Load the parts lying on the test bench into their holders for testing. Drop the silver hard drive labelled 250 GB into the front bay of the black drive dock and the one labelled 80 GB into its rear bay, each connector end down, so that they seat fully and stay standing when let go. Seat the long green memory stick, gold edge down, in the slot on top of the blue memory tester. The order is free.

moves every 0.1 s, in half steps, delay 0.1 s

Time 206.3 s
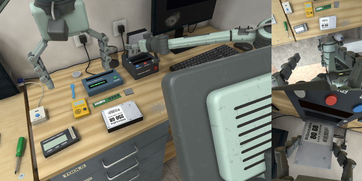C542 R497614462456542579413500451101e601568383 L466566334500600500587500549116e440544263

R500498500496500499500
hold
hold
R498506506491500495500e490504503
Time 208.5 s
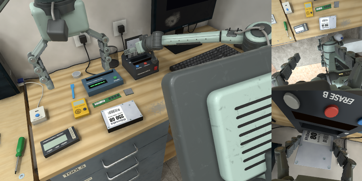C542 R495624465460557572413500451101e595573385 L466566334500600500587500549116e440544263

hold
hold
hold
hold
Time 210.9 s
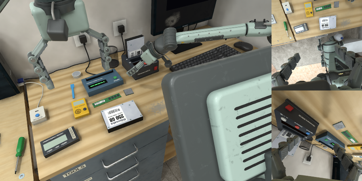C542 R495623419448577537454511412116e610564380 L466566334500600500587500549116e440544263

R479518404490448488500
R480518402491446490500
R479518404490446492500e489522511
R479518404491446496500
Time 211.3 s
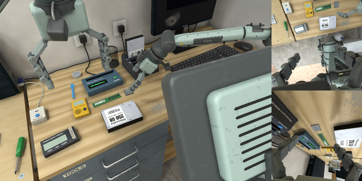C542 R490627397445583510493508401116e608568383 L466566334500600500587500549116e440544263

R479518404490446498500
R481518409492450499500
R483514416491454501500
R488510437492464503500
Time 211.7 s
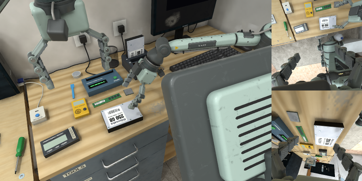C542 R486630377447583484531502405116e604575386 L466566334500600500587500549116e440544263

R492508460495478502500
R495504481497490501500
hold
R500500500
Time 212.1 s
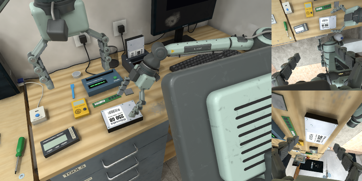C542 R485631372448582477540500409116e602578387 L466566334500600500587500549116e440544263

hold
R500504500
R498516499
R494532498
R489546496
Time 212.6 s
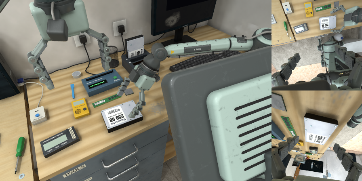C542 R485632372448582477540500408116e602579387 L466566334500600500587500549116e440544263

R489552496e485516505
R491544496e488514504
R495530496e489510502
R499516497e496504500
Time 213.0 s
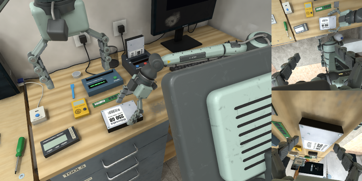C542 R483642371448582477540500408116e599582388 L466566334500600500587500549116e440544263

Re500500500
hold
R500500500500500500472
hold
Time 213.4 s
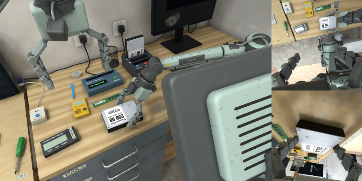C542 R482645370448582477540500408116e599583388 L466566334500600500587500549116e440544263

hold
hold
hold
hold
R500500500
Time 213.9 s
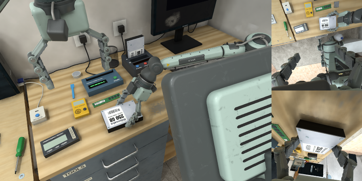C542 R482644371447582477540500408101e599583388 L466566334500600500587500549116e440544263

hold
hold
hold
R500478500
R500456500
